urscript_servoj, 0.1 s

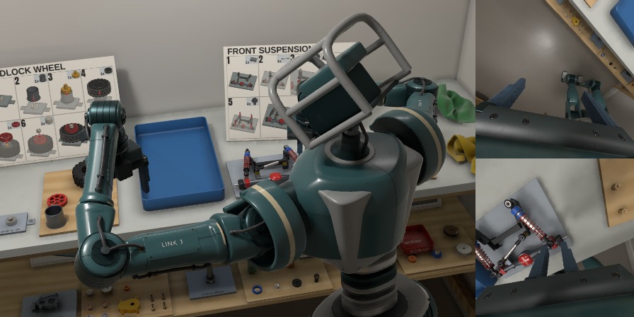R joints 73 58 -76 113 -99 93 -82, 420 -253 85, 0 0 -100, -70 -71 0, 24. L joints 128 78 -96 113 111 -115 39, 339 372 308, 0 0 -100, 0 -100 0, 110. Torso joints 405. Base. Camera -733 849 1213, 65 -49 -58, -61 -79 -3
servoj([1.2686, 1.0088, -1.3232, 1.9657, -1.7274, 1.6233, -1.4327]) # right
rq_move(199) # right
servoj([2.2335, 1.3534, -1.6736, 1.9638, 1.9338, -2.0102, 0.6872]) # left
rq_move(0) # left
set_torso([0.405])
set_base([0.000, 0.000, 0.0000])

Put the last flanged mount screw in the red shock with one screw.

servoj([1.2608, 1.1413, -1.3021, 2.0754, -1.6949, 1.6201, -1.4869]) # right
servoj([2.2344, 1.3538, -1.6730, 1.9654, 1.9346, -2.0109, 0.6886]) # left
set_base([0.000, 0.000, -0.0001])
